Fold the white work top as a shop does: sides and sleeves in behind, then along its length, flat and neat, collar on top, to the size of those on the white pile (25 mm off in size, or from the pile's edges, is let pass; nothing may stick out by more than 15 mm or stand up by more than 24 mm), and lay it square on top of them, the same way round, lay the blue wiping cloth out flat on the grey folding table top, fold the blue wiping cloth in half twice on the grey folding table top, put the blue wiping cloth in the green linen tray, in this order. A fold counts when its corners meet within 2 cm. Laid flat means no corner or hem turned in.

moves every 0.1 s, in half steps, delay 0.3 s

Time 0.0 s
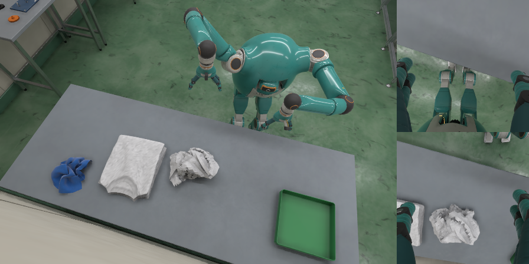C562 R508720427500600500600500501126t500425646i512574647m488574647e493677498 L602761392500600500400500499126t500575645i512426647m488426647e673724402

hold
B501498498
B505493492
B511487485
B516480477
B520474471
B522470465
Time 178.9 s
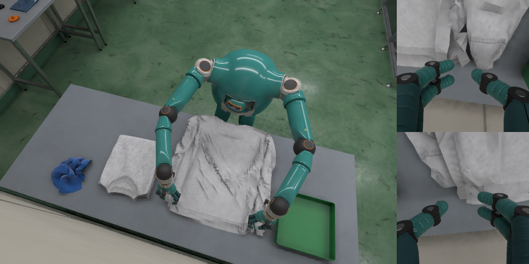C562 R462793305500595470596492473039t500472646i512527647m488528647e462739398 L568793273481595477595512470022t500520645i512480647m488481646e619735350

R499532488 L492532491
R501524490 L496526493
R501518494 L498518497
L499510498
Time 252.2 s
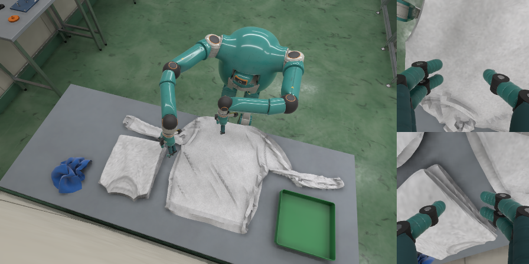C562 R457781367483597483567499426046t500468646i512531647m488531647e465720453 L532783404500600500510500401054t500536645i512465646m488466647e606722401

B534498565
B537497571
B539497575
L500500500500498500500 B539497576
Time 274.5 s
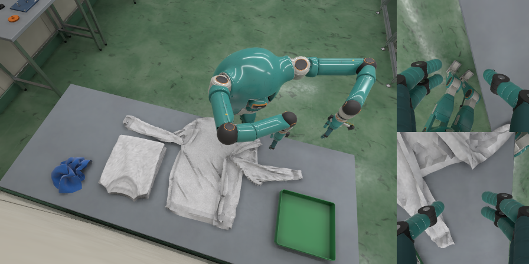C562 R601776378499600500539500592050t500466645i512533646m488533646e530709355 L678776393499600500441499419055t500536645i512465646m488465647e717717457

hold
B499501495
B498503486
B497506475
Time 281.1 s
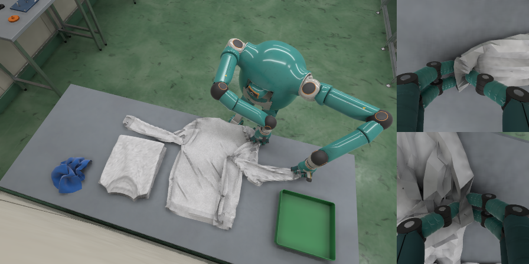C562 R589805390499600501600501499003t500491641i512511643m488511643e526726425 L639804342499600501402499521008t500511641i512486644m488486644e699714374

Rt500505498m500495499 Lt500496500i500504500m500504500
Rt500506498i500494499m500494499 Lt500495499i500505499m500504499
Rm500494498 Lt500494498i500506499m500505499
Rt500507498i500494498m500493498 Lt500494498m500506499
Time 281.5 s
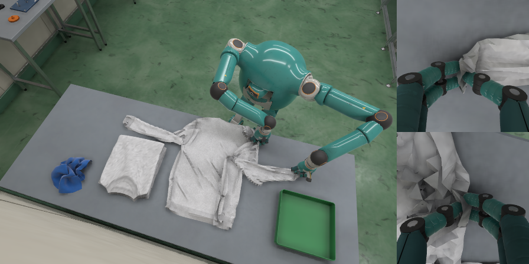C562 R589805390500600500600500499000t500493642i512508644m488509644e525727425 L639804342500600500402500521000t500507641i512490644m488491644e699714374

Rt500508497i500493498 Lt500493497i500506498m500506498
Rm500492497 Li500507498m500506498
R500498500t500508496 L497496499500498500500t500492497m500507498
R498496501t500509496i500492497 L493482497497492499500
R497494502 L485464496496486501500i500507497
R497490502500498500500m500492497 L478444493496478501500t500491496i500508497m500507497
R497486502 L473432492496472501500m500508497
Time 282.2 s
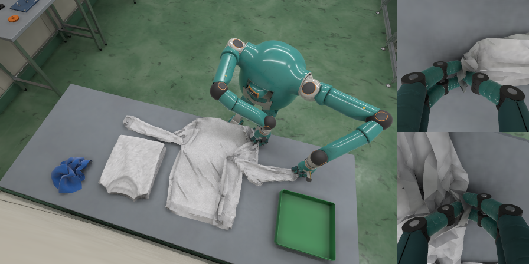C562 R589805390500600500600500499000t500494643i512507645m488508645e525726425 L639804342500600500402500520000t500507642i512491645m488492645e699714374

R497486502 L469426490494470502500
R497488502500498500500 L469426490494470502500
R495488503 L469428490494470502500i500508497
R495486503501498502500m500491497 L469430490494470502500
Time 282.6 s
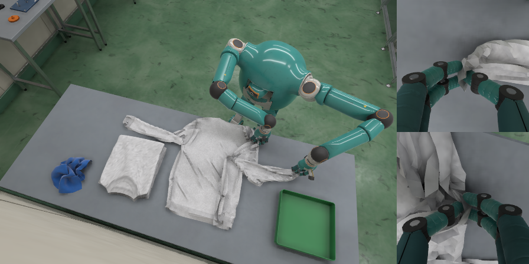C562 R588802391500600500600500499000t500494643i512507645m488508645e525725426 L634793341499600497400500505000t500506643i512492645m488493645e699712374

R497486502 L469430490494472502500
R498486504500498500500 L469430490494472502500i500508497
R496486505 L466432492494470502500e471498479
R493486504500498500500t500510496 L462434490492470503500t500490496
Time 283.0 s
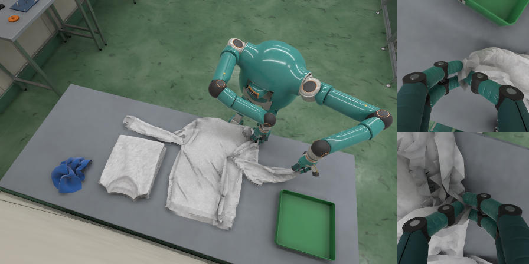C562 R587800391500600500600500501000t500494643i512507645m488508645e524723426 L628777338499600492402498482000t500507643i512492645m488493645e696712372

R488486508 L455438487493470507500
R486486512500498500500i500491497m500491496 L449444486494472509500
R486486514500496500500i500491496 L446446484493472512500i500509496m500509496
R486484514t500510495 L444450482493472512500
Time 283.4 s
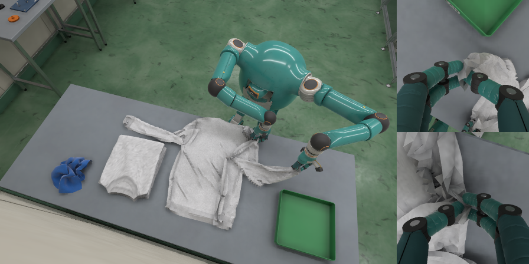C562 R586797392500600500600500502000t500494643i512507645m488507646e522722427 L620762336500599486408495462000t500506643i512492645m488493645e691711368

R486484514502496499500m500490496e483482511 L443452483493470512500t500490495
R483484514 L441450484493470512500
R484484516500498500500 L441450484493472512500
R482484517500496500500 L443452483493472512500
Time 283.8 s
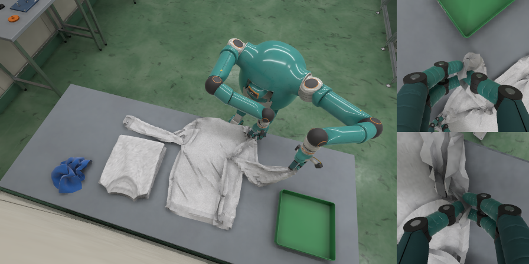C562 R583793395500600500600500504000t500494643i512507646m488508646e518719429 L609750332495598481419486443000t500506643i512492645m488493645e681712362

R484484516 L443450483493470512500
R484486516501498502500 L441452484492470510500
R484486516501498502500 L438456484491472511500
R484490516500496500500 L435462486492472513500e444472499
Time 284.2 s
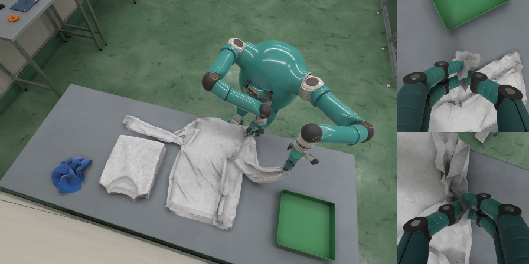C562 R580790398500600500600500507000t500494643i512507646m488508646e514716432 L596739328492597476435476428000t500506643i512492645m488493645e669711357

R483496518 L433470490496474515500
R481500518 L431476494500476517500
R481506518502498499500 L428486493501478519500
R481508518 L425488495500478522500
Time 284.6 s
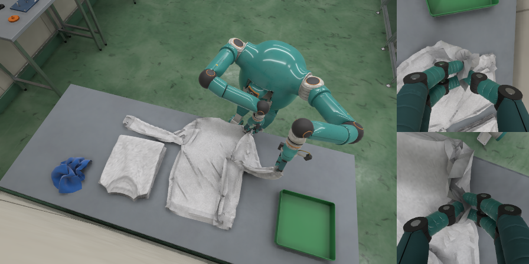C562 R576787402500600500600500509000t500494643i512507646m488508646e511714434 L583730325490594469454468417000t500506643i512492645m488493645e655707355

R481510518500498500500 L423490497500478522500
R481508518 L423490497499478520500
R481508518500498500500 L423492497499478520500
R481510518 L425492495502478521500
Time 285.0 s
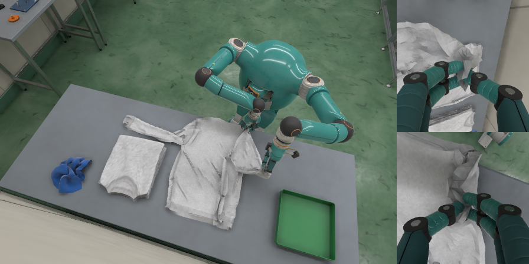C562 R572788405500600501599500510000t500494643i512507646m488508646e506714437 L567726323483593466474463411000t500506643i512493645m488493645e643705355

R482512517500498500500 L425492495502478521500
R482512517 L424496498501478519500
R484512516501498502500 L424504498501480519500
R486516514 L426512497502482518500
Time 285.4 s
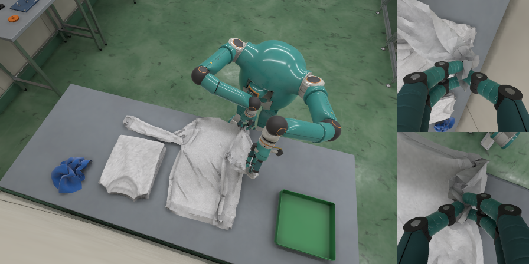C562 R568790409500600500599500511000t500494643i512507646m488508646e502715440 L550724322475590464495461408000t500506643i512493645m488493645e631704357

R489520512500498500500 L427520499503484515500
R490522509 L426524502505484514500
R490522509500498500500 L427528503506484513500
R490522509 L435526503506486513500
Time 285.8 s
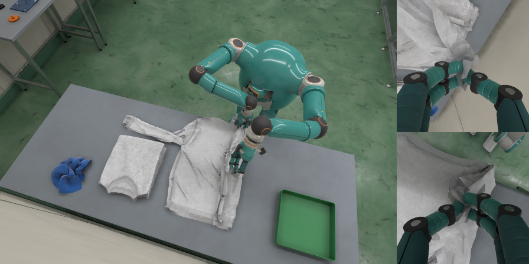C562 R564793413499600501599500512000t500494643i512507646m488508646e498716442 L534725321469587461514463408000t500506643i512493645m488493645e618705360

R493518507 L448522501504490509500
R498510504 L467516501502494506500
L484508501
R500502500 L497502499499498503500
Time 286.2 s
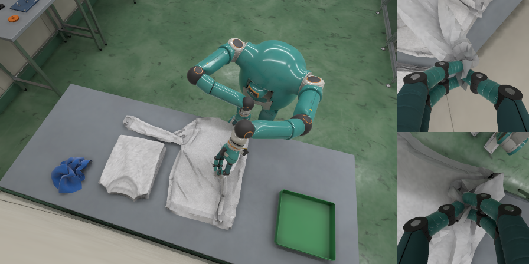C562 R562798415500600501599500514000t500494643i512507646m488507646e496719444 L518730322466585461528470409000t500506643i512493645m488493645e605708365

hold
R500500500
hold
hold
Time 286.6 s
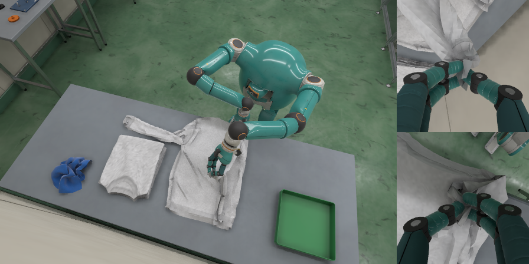C562 R562799415500600500599500514000t500494643i512507646m488507646e496720444 L514732322464585461531471410000t500506643i512493645m488493645e601709367

hold
hold
hold
hold
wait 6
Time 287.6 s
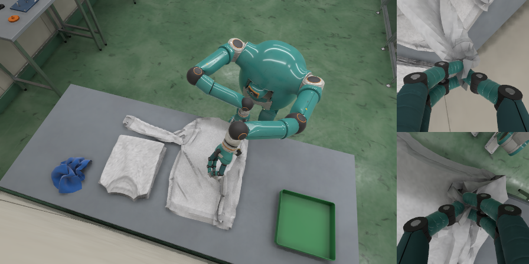C562 R562799415500600501599500514000t500494643i512507646m488507646e496720444 L514732322464585460532471410000t500506643i512493645m488493645e601709367

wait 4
R504496499 L497504492498502501500
R509494499500502500500 L494510484495502503500
R513490498500504500500 L492518474492502506500
R518488498500504500500 L490522468488502508500
R519488497500504500500 L492526467487502509500
R518492498499504498500 L493526468487504509500
R516496499499504498500 L496528469489504505500
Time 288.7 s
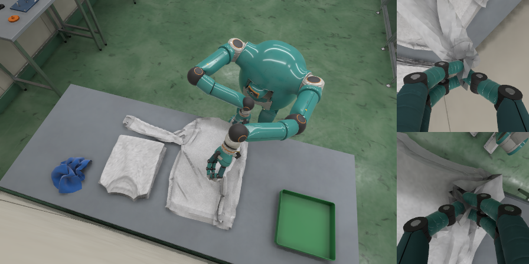C562 R563798415500600501599500512000t500494643i512507646m488507646e497719443 L513734319462582458531469410000t500506643i512493645m488493645e602710366

R513502498500504500500 L499528469489504502500
R513506498 L502532470491504504500
R512510499500502500500 L504534471491504504500
R512510499500502500500 L505534472491506501500
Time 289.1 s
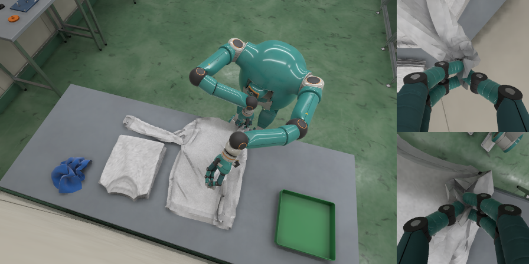C562 R567796414500600500600500509000t500494643i512507646m488507646e499719441 L511740311457576452531462413000t500506643i512493645m488493645e605715363

R512508499500504500500 L505530472491506501500
R509508499 L503526476492504503500
R506506498 L503520483494502502500
R503502501 L502510492
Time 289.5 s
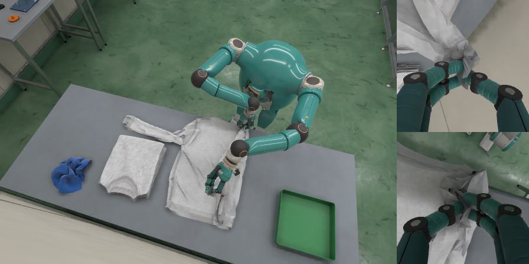C562 R570798414500600500600500508000t500494643i512507646m488507646e502720439 L512747305454572448528457414000t500506643i512493645m488493645e607720361

R501500502
hold
Li500508497
hold
